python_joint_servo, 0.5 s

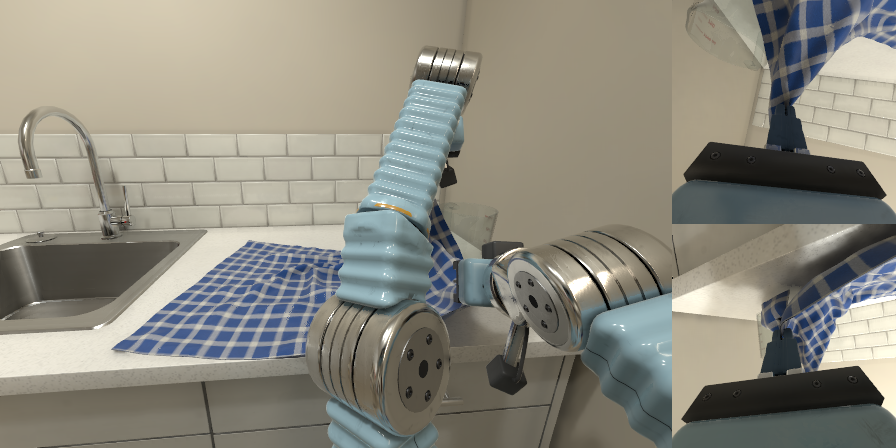R joints -63 47 39 52 -46 48 21, 210 448 1001, 20 86 -47, -97 22 0, 2. L joints 38 -12 2 43 -39 79 17, 202 652 1148, 25 81 -53, -96 28 -4, 2. Torso joints 254. Camera -21 95 1204, 9 95 -29, 100 -9 0
right.servo_j([-1.098, 0.826, 0.680, 0.914, -0.794, 0.839, 0.360])
right.gripper.move(0.002)
left.servo_j([0.657, -0.206, 0.042, 0.757, -0.684, 1.372, 0.295])
left.gripper.move(0.002)
torso.move(0.254)

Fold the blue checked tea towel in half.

right.servo_j([-1.106, 0.820, 0.678, 0.897, -0.798, 0.834, 0.356])
right.gripper.move(0.000)
left.servo_j([0.657, -0.206, 0.041, 0.758, -0.684, 1.371, 0.295])
left.gripper.move(0.000)
